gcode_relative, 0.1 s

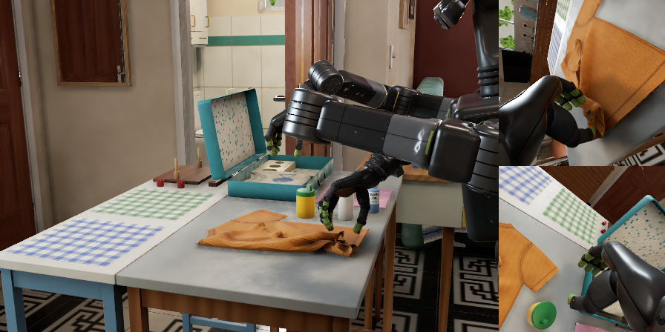R 555 -226 173, 0 0 -100, 100 -8 0, 52, tips 15 13 124, 21 80 125, 4 80 125, -13 81 122, -28 83 109. L 350 -20 52, 3 52 -86, -100 5 0, 45, tips 15 -17 124, 21 -77 126, 4 -77 125, -13 -78 122, -28 -80 109. Base. Camera 97 1165 460, 37 -91 -22, -93 -37 -2

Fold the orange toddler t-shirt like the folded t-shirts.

T1 G91 G1 X0.0 Y0.0 Z0.0 A0.0 B0.0 C0.0 S51.9
T2 G91 G1 X2.8 Y1.3 Z5.9 A-2.8 B0.3 C-1.4 S46.9
